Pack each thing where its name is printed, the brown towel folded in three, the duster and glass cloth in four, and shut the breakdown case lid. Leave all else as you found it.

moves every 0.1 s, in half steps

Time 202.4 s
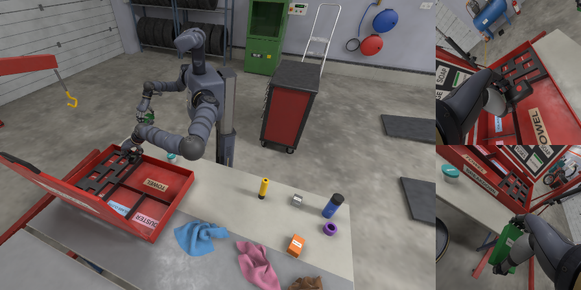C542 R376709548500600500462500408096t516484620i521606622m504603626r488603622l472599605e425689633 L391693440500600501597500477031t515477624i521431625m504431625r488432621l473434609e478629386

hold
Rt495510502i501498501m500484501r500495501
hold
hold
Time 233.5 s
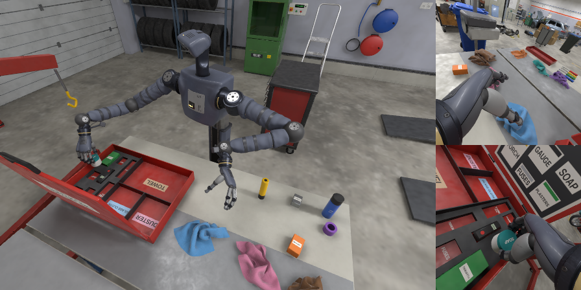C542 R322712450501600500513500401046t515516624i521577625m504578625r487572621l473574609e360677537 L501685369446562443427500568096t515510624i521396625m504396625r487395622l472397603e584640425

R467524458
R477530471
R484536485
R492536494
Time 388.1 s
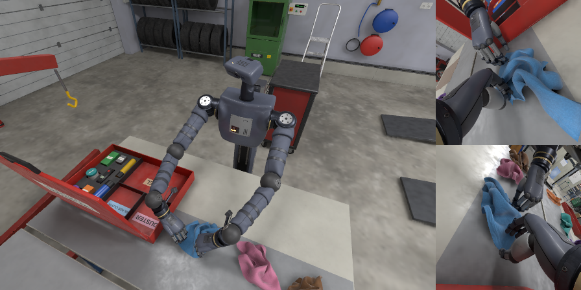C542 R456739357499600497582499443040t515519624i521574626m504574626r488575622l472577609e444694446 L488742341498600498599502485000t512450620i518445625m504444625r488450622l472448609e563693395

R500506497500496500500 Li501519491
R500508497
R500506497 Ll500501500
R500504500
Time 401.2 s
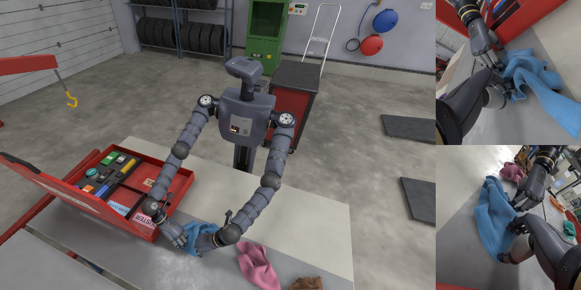C542 R456741352502600495588496452060t515509625i521584625m504585626r487584622l472587610e453683437 L488742341497600497599502485000t514449620i528449624m504443626r488450622l472449609e563692395

R499510502t500503500r500494500l500494500
Rt500501500r500499500l500499500
Rt500505500i500497500m500498500r500495500l500496500
Rt500512499i499494499m500497499
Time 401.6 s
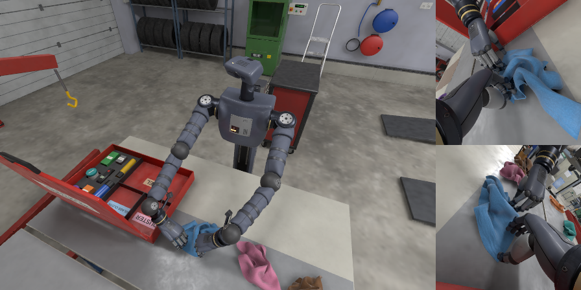C542 R455741352501600495588496452056t515510625i521581625m504582626r487580622l472582610e453683437 L488742341497600497599502485000t514449620i528449624m504443626r488450622l472449609e563693395

Rt500500499i500499500m500499500r500498499l500498500
Rt500507500i500496500m500496500r500496499l500496500
R502510501t500498500i500502500m500499500r500503500l500503500
Rt500499500i500499500r500501500l500500499
Rt500501500i500501500m500499500r500502500l500502499
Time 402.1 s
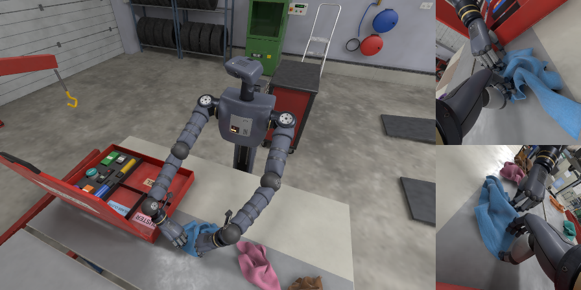C542 R455742352502600495588496452050t514514624i521579625m504579625r487579622l472581610e453683437 L488742341497600497599502485000t514449620i528449624m504443626r488450622l472449609e563692395

Rt501504500i500498500m500497500r500498500l500498500
Rt501506500i500498500m500499500r500495500l500495500
Rt501503500m500498500r500498500l500498500
Rt501507500i500497500r500495500l500496500
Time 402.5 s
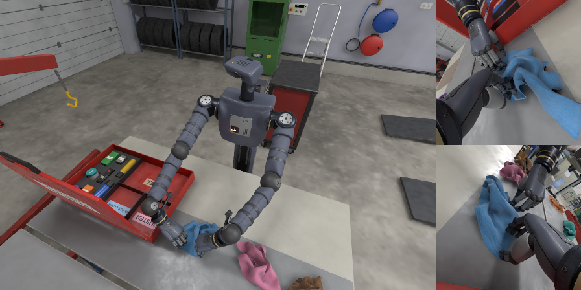C542 R455742352502600495588496452047t515516624i521577625m504577625r487575621l472577609e452683437 L488742341497600497599502485000t514449620i528449624m504443626r488450622l472449609e563692395

Rt501514498i500493499m500496499l500497500
R502512501t502520497i500491499m500495499
Rt502517497i500491499m500494499r500497500l500496500
Rt500492502i500504501m500501501r500503500l500503500
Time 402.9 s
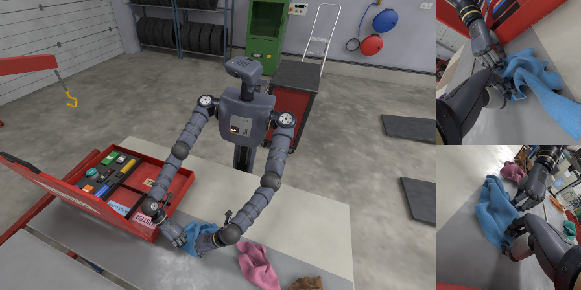C542 R455742352502600495588496452022t516533621i521568624m504572624r487571621l472573609e453683437 L488742341497600497599502485000t514449620i528449624m504443626r488450622l472449609e563693395

R500506500500500500500i500505501m500500501r500502500l500501500
R499508502t499483504i500506502m500501501
Rt499485502i500502500
Rt500487502i500499500
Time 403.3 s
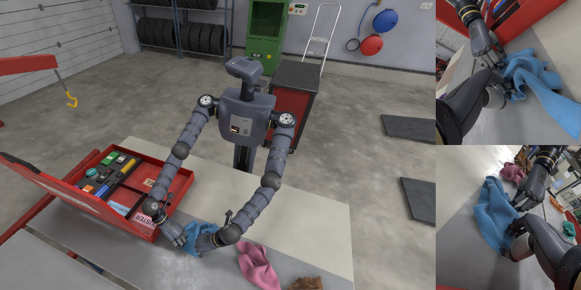C542 R456742352502600495588496452034t515524624i521573626m504573625r487573622l472575609e453683437 L488741341497600497599502485000t514449620i528449624m504443626r488450622l472449609e563692395

hold
R496514502i500499500
hold
hold
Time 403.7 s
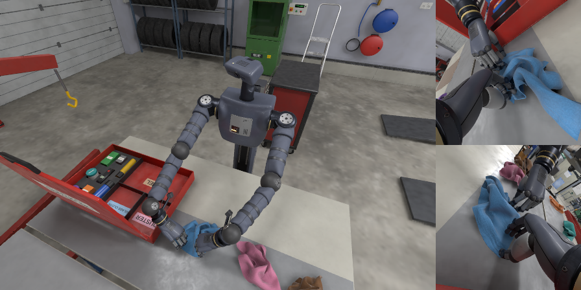C542 R456741352501600495588496452039t515518625i521572626m504573625r487573622l472575609e453683436 L488741341497600497599502485000t514449620i528449624m504443626r488450622l472449609e563692395

Rt501495501
R497514503502500501500t501496500
R497514503503500503500
R497514503503500503500t501497500
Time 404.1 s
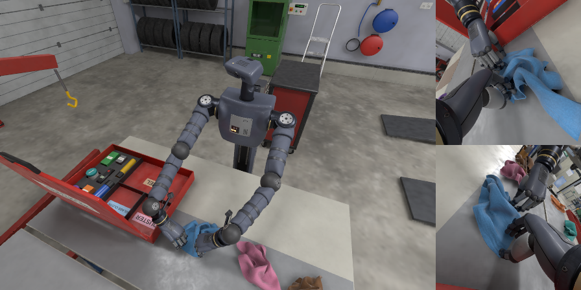C542 R456742352499600496588499452039t515519625i521572625m504573625r487573622l472575609e453683436 L488742341497600497599502485000t514449620i528449624m504443626r488450622l472449609e563693395

R499514502503500503500
R500512503503500503500t501498501
R500512503503500503500
Rt501500500i500501500
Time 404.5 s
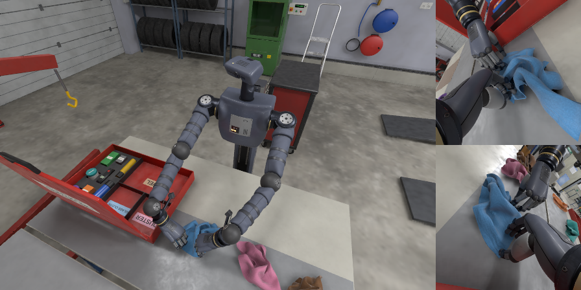C542 R456742352497600498588501452039t515518625i521572625m504572625r487573622l472575609e454682436 L488742341497600497599502485000t514449620i528449624m504443626r488450622l472449609e563693395

hold
Rt501501500
hold
Rt501502500
hold
Rt501503499
hold
R499512502t501503499
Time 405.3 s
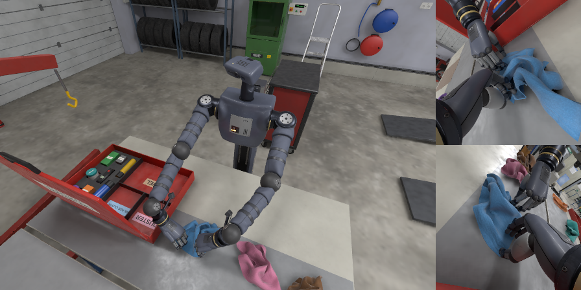C542 R456742352498600497588501452036t515521624i521572625m504572625r487573622l472575609e454682436 L488742341497600497599502485000t514449620i528449624m504443626r488450622l472449609e563692395

Ri501501501m501500500
Rt500502500i500499500m500498500r500498500l500498500
Rt500506500i500498500r500494500l500495500
Rt500513498i500494499m500496499r500494500l500495500
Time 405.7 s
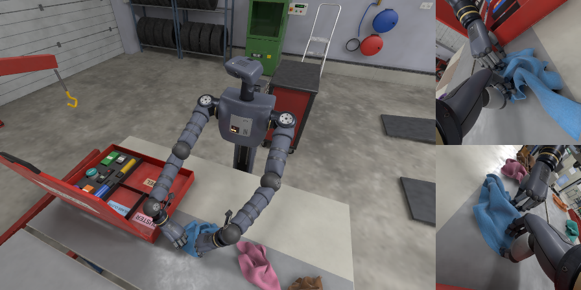C542 R456742351498600497588500452033t516523624i521571625m504571625r487571622l472572609e454681435 L488742341497600497599502485000t514449620i528449624m504443626r488450622l472449609e563692395

Rt501519496i500490498m500495499r500495500l501496500
Ri500490498m500495499r500496500l501496500
Rm500496500r500496500l500496500
Rt500501500i500497500m500497500r500496500l500495500
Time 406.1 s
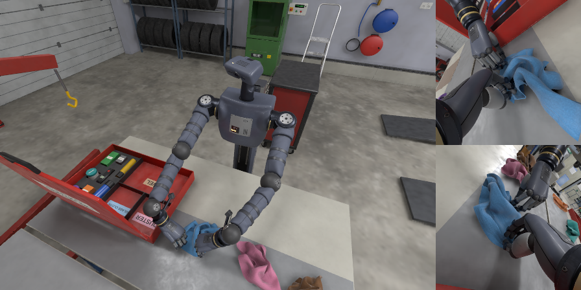C542 R456742352498600497588501452008t516541620i521561623m504565624r487565622l473567609e454682435 L488742341497600497599502485000t514449620i528449624m504443626r488450622l472449609e563693395

R497510503t499497502i500500501r500496500
Rt499494502m500500501r500497500l500497500
Rt499494502i500502501m500500501r500497500l500498500
Ri500502501m500500501l500498500
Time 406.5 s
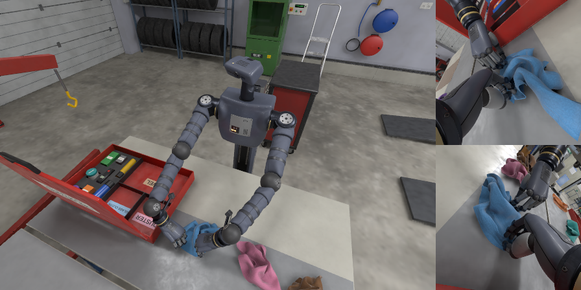C542 R456742352498600497588501452009t516537622i521560623m504563624r487560622l472563609e454682435 L488742341497600497599502485000t514449620i528449624m504443626r488450622l472449609e563692395

R497512503t500495501i500503501r500501500l501500500
Rt500493502i500503502m500501501r500504500l500504500
Rt500500501i500503501r500501500l500501500
Rt501508498i500499500m500499500r500499500l500499500
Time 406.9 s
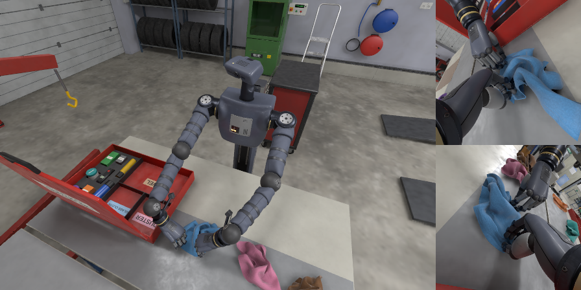C542 R456742352498600497588501452012t515535623i521560624m504563624r487562622l473564609e454682435 L488741341497600497599502485000t514449620i528449624m504443626r488450622l472449609e563692395

Rt501513496i500497499m500497499r500497500
R499512502t501509498m500498500l500498500
Rt500501500i500500501
Rt499498501i500501501m500500501r500499500l500499500
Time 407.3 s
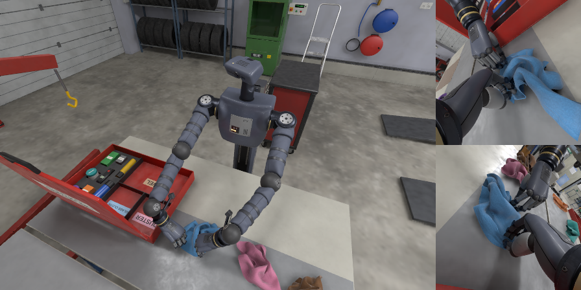C542 R456742352498600497588501452003t516542621i521559623m504561624r487560622l473561609e454682435 L488741341497600497599502485000t514449620i528449624m504443626r488450622l472449609e563692395

Rt499496502i500502501r500498500l500499500
Rt499496502l500498500
Rt500496501
Rt500497501r500499500
R496510502t500498501
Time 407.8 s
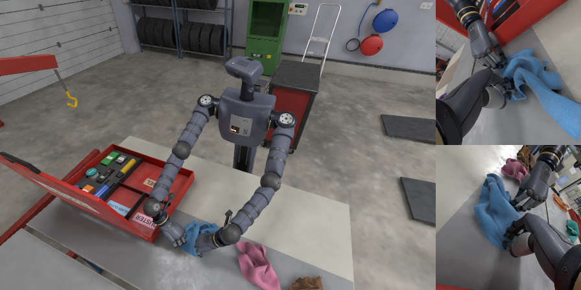C542 R456742352498600497588501452005t516540622i520559624m504561624r487557622l472559609e455681435 L488741341497600497599502485000t514449620i528449624m504443626r488450622l472449609e563692395

Rt500502500i500500501m500499501
Rt501508497i500496499m500497499
R499508502t502516493i500492497m500495498l500499500
Rt502515494r500499500
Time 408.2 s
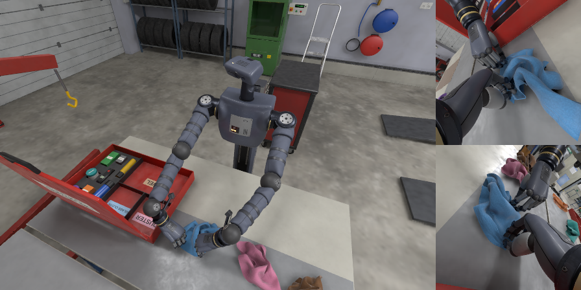C542 R456742352498600498588501452000t516544621i521558624m504558623r487557622l472559609e455681435 L488742341497600497599502485000t514449620i528449624m504443626r488450622l472449609e563693395

hold
Ri500492498m500498500
hold
Rl500499500
Rt501513494i499491497m500497499r500499500
Rl500499500
Rr500499500l500499500
hold
R499508502
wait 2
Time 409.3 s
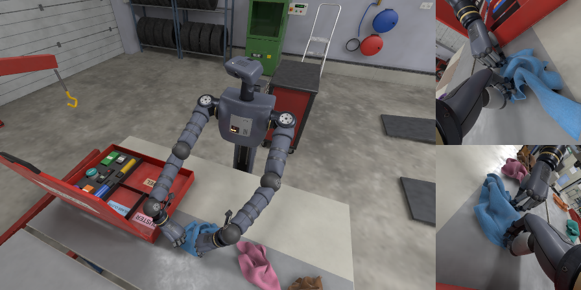C542 R456742352498600498588501452000t516544622i521558624m504556623r487555622l472557609e454682435 L488742341497600497599502485000t514449620i528449624m504443626r488450622l472449609e563692395

R499506502t502514494 L500498500
R499502502 L500494500
R499496502i500490497 L500492500
R500490503r500499500 L500488500
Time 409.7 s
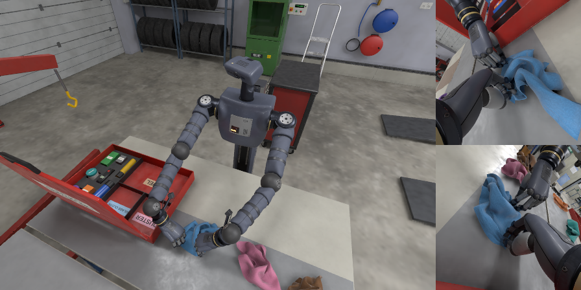C542 R456741352497600498588501452000t516545622i521558624m504555623r487555622l472557609e453682436 L488740341498600497599502485000t514449620i528449624m504443626r488450622l472449609e564693395

R502484504 L503482500
R504478508m501497500l500499500 L506476502
R506468512 L511470506
R507462516t501514494 L514464508
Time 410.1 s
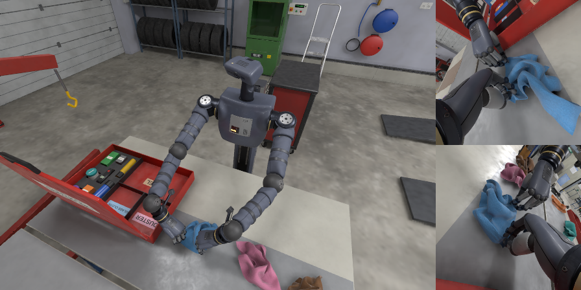C542 R457736354497600498588502452000t516545622i522558625m505555624r487554622l472556609e449686440 L490735342497600497599502485000t514449620i528449624m504443626r488450622l472449609e566693394

R506458518i499489497m500497499r500499500 L515460507
R506460518 L515460507
R506468515t501515493i499489496l500499500 L513470506
R504478511i499489496m500497499r500499500 L509480505
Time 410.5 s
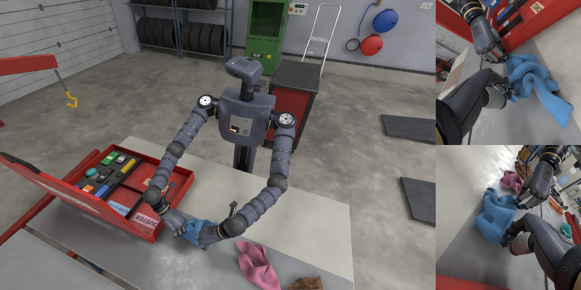C542 R458728357497600498588502452000t516544622i521557625m504555624r487553622l472555609e444689444 L492728343497600497599502485000t514449620i528449624m504443626r488450622l472449609e571693393

R503490505 L503490503
hold
R500500500
Rt502516493
hold
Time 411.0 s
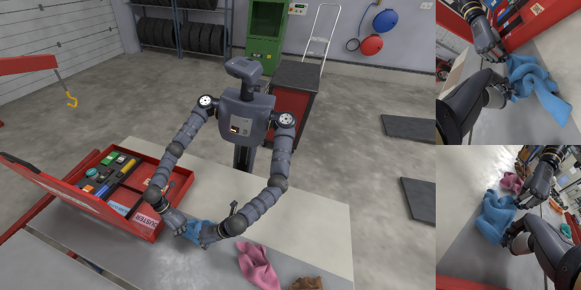C542 R458727358497600498588501452000t516544622i521557625m504555624r487552622l472555609e443689444 L493726343497600497599502485000t514449620i528449624m504443626r488450622l472449609e571693393

L502498501
R500492500m500496498l500499500e497490500 L500490500e503490500
R500476500e497476500 L500478500e501476498
R500460500e499464502 L500462500e500464500
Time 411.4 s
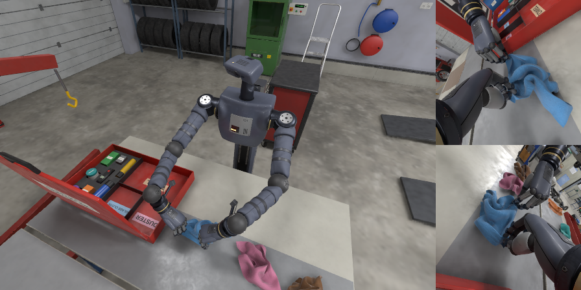C542 R458725357497600498588501452000t516545622i522557625m504554624r487552622l472554609e443687444 L493724343497600497599502485000t514449620i528449624m504443626r488450622l472449609e572690392

R502450501e500458500 L502450501e500458500
R502450501i499488496e500456500 L502450501e500456500
R500456500e500456500 L500456500e500456500
R500458500r500499500e500458500 L500458500e500458500
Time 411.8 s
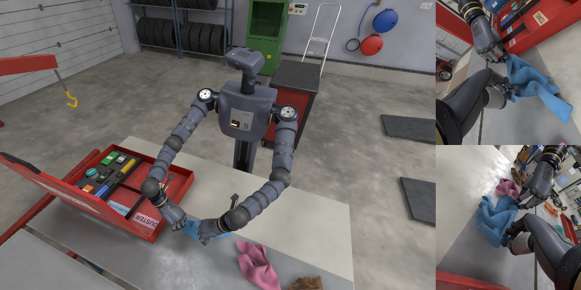C542 R458714358497600498588501452000t516544622i522557625m504554624r487552622l472554609e443677444 L493713343497600497599502485000t514449620i528449624m504443626r488450622l472449609e572681392

R500458500e499460502 L500458500e500458500
R500460500e499460502 L500460500e500460500
R499462502e500462500 L502464501e500462500
R499466502e502464501 L500466500e502462501
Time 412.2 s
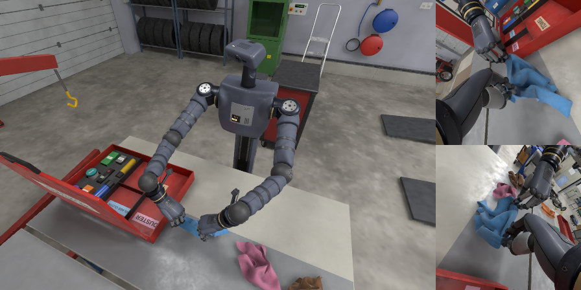C542 R458705358497600498588501452000t516544622i522557625m504554624r487552622l472554609e443668444 L493705343497600497599502485000t514449620i528449624m504443626r488450622l472449609e572672392

R502474501e502466501 L500474500e500466503
hold
R500498500
L500500500
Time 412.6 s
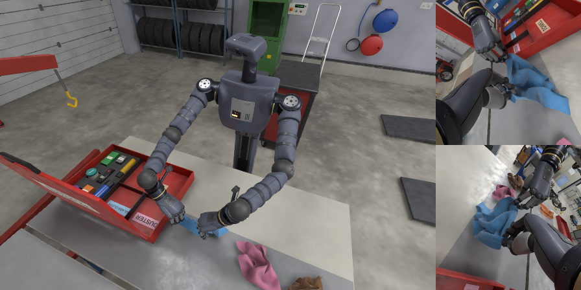C542 R458702358497600498588501452000t516544622i522557625m504554624r487552622l472554609e443664444 L493702343497600497599502485000t514449620i528449624m504443626r488450622l472449609e572668393

hold
hold
hold
hold
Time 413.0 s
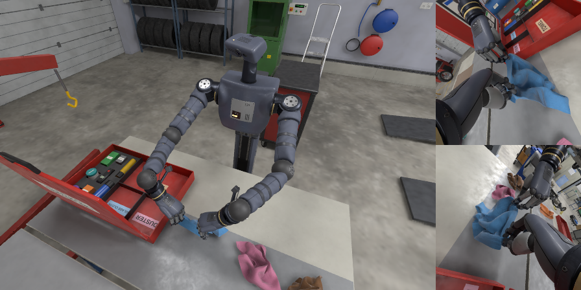C542 R458702358497600498588501452000t516544622i522557625m504554624r487552622l472554609e443664444 L493701343497600497599502485000t514449620i528449624m504443626r488450622l472449609e572668393

R500500500
R500498500 L502498501
R503494503499498502500 L505492504497502500500
R507484508496496502500 L511486506497506500500
R510474516495494503500 L518474509494510501500
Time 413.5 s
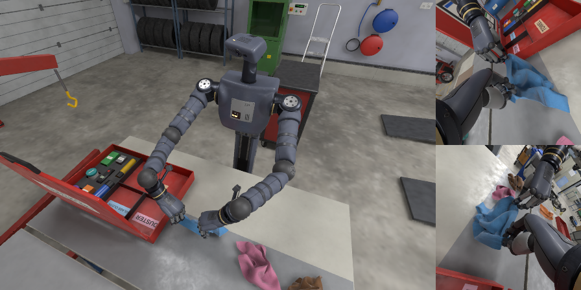C542 R459701358497600497588501453000t516544622i522557625m504554624r487552622l472554609e442665445 L494700344497600496598502483000t514449620i528449624m504443626r488450622l472449609e573668392

R514466521493492505500 L524464514492514501500
R517456524491490505500 L532456518490516500500
R520450526491486505500 L535452520488518498500
R519448528491486505500 L536450522487520500500
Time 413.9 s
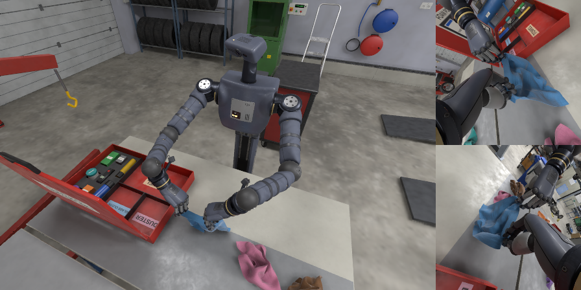C542 R461693362493599490591502459000t516544622i522557625m504554624r487552622l472554609e438666449 L499692346496599489596501473000t514449620i528449624m504443626r488450622l472449609e580668391

R521448528491486505500 L536450522489520501500
R520448529491486505500 L536450519489520501500
R520448526491486505500 L536450519489520501500
R519448528489488507500t502516493 L536450519488520498500
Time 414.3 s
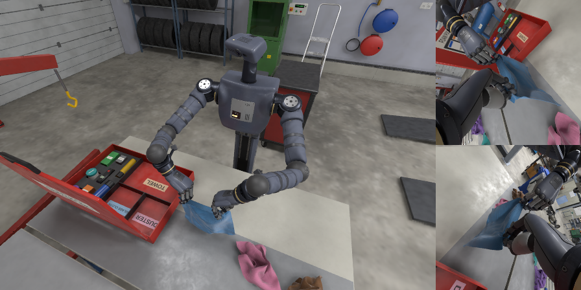C542 R466680368490598481595504470000t516545622i522557626m504554624r487552622l472554609e435665451 L508680351493598479590498457000t515449620i528449624m504443626r488450622l472449609e587667390

R519448528489488507500 L535450520488520498500
R519448528492486507500 L535448520489518501500
R518452525492486507500 L536452519489518501500
R515458523493488505500t501516493 L531458515490516500500
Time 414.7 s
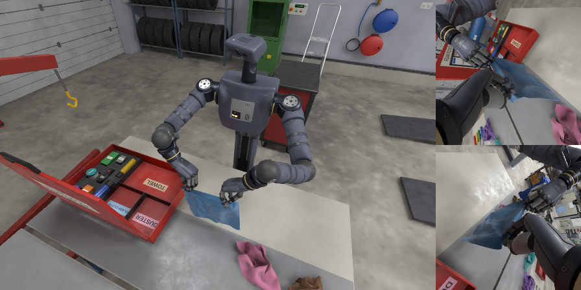C542 R471669374487595472598507479000t516545622i522558626m504555624r487552622l472554609e433663451 L515669355489595472583493445000t515448619i528449624m504442626r488450622l472449609e593664389

R512468517495492503500 L527468511493512499500
R506478512496496502500 L517478508496508499500
R501488506497498500500i498487495 L510488503498504499500
R497496503l501499500 Lm501515493
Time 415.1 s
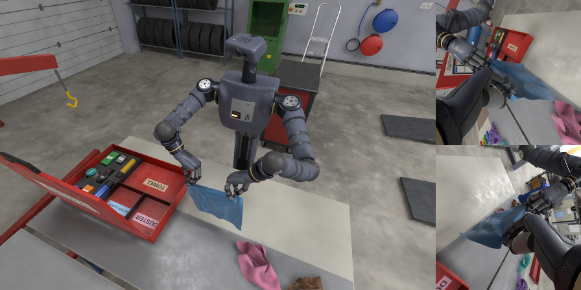C542 R473664377487594468598508483000t516546622i521558626m504556625r487552622l472554609e433662451 L519663357487594468579491439000t514447619i528449624m504441627r488450622l472449609e595662388

L503500497500500500500
R497500500502500501500
Rm501494498
hold
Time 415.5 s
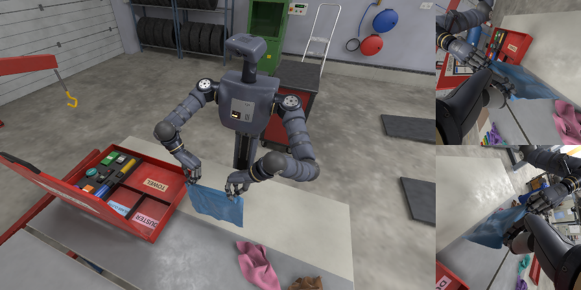C542 R473663377487594468598508484000t516546622i521559626m504556625r487552622l473553609e433661451 L519663357486594468579491439000t514447619i528449624m503441627r488450622l472449609e595662388

hold
Rt502516493
hold
Ri500486495r500499500
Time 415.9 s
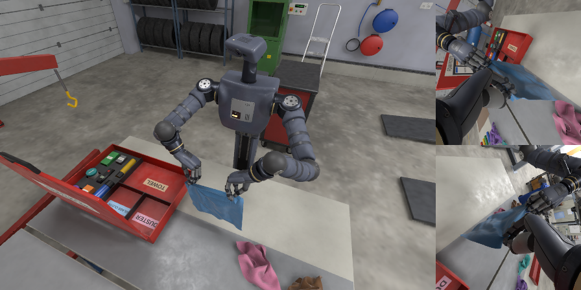C542 R473663377487594468598508484000t516546622i521559626m504556625r487552622l473553609e433661451 L519663357486594468579491439000t514447619i528449624m503441627r488450622l472449609e595662388

hold
hold
hold
hold
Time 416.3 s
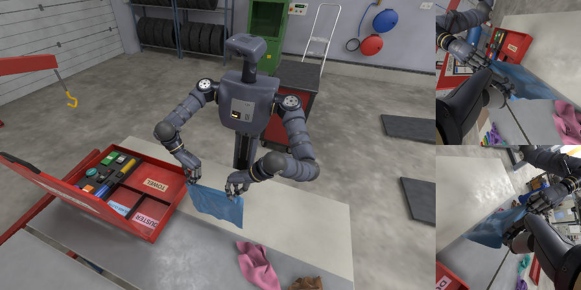C542 R473663377487594468598508484000t516546622i522559626m504556625r487551622l473553609e433661451 L519663357486594468579491439000t514447619i528449624m503441627r488450622l472449609e595662388

hold
hold
hold
hold
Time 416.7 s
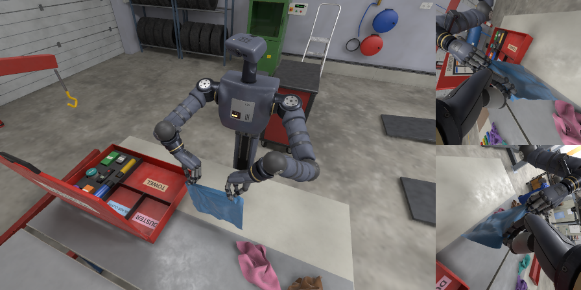C542 R473663377487594468598508484000t516546622i522559626m504556625r487551622l473553609e433661451 L519663357486594468579491439000t514447619i528449624m503441627r488450622l472449609e595662388

hold
hold
hold
hold
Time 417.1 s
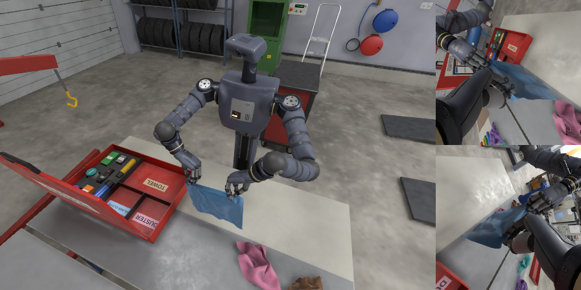C542 R473663377487594468598508484000t516546622i522559626m504556625r487551622l473553609e433661451 L519663357486594468579491439000t514447619i528449624m503441627r488450622l472449609e595662388

hold
hold
R496506499 L498506499
R493512499 L496512499
R488524498 L491522498
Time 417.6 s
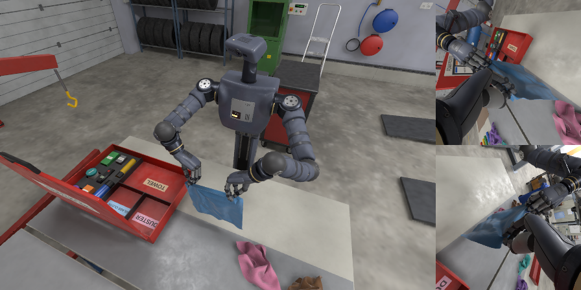C542 R473664377487594468598508484000t516546622i522559626m504556625r487551622l473553609e433662451 L519664357486594468579491439000t514447619i528449624m503441627r488450622l472449609e595662388

R484532497 L487530497
R481542498 L483540499501498498500
R481546498 L482546501
R484546500 L480546502
